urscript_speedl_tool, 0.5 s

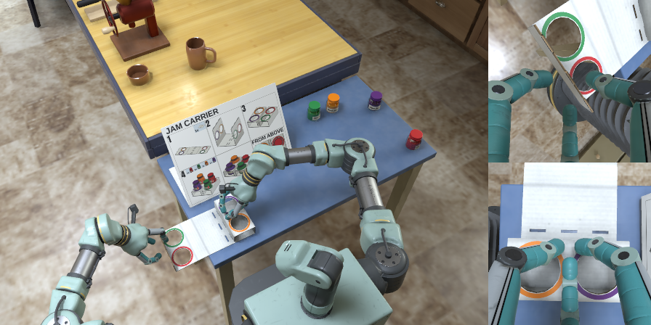R -89 1259 760, -48 84 -26, -5 27 96, 14, tips 0 -15 147, 13 7 147, -12 8 146. L -305 1258 645, 47 85 24, 76 -53 39, 43, tips 0 28 146, 25 -15 146, -26 -15 146. Base. Camera 2143, -2 79 61, 100 3 0

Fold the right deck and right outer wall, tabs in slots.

speedl(in_tool([0.000, 0.000, 0.000, 0.00, 0.00, 0.00]), a=5) # right
rq_move(177) # right
set_thumb([0.000, 0.000, 0.000]) # right
set_index([0.000, 0.000, 0.000]) # right
set_middle([0.000, 0.000, 0.000]) # right
speedl(in_tool([0.002, -0.092, 0.048, -0.69, 0.00, 0.00]), a=5) # left
rq_move(218) # left
set_thumb([0.000, -0.015, -0.002]) # left
set_index([-0.016, 0.009, -0.002]) # left
set_middle([0.014, 0.009, -0.002]) # left
set_base([0.000, 0.000, 0.000])
